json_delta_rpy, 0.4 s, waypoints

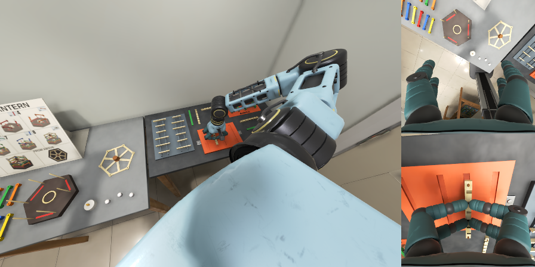R 305 -376 829, 0 0 -100, 55 84 0, 1, tips 19 -8 108, 19 9 108, -19 9 109, -19 -8 108. L 533 249 1180, 0 0 -100, 0 -100 0, 112, tips 19 66 131, 19 -66 131, -19 -66 131, -19 66 131. Base. Head -47 57. Camera 101 -52 1430, 38 -40 -84, -73 -69 0

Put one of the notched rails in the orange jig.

{"right": {"position": {"x": -3.7, "y": 3.1, "z": -11.8}, "rotation": {"roll": 0.3, "pitch": 0.1, "yaw": 2.2}, "thumb": {"thumb_x": 0.0, "thumb_y": 3.0, "thumb_z": -1.8}, "index": {"index_x": 0.0, "index_y": -3.9, "index_z": -2.8}, "middle": {"middle_x": 0.0, "middle_y": -4.9, "middle_z": -3.1}, "ring": {"ring_x": 0.0, "ring_y": 3.9, "ring_z": -3.1}}, "left": {"position": {"x": 0.1, "y": -0.1, "z": 0.0}}, "base": {"forward": 0.0, "left": -0.1, "turn_left": 0.0}, "head": {"pan": 0.1, "tilt": 0.0}}
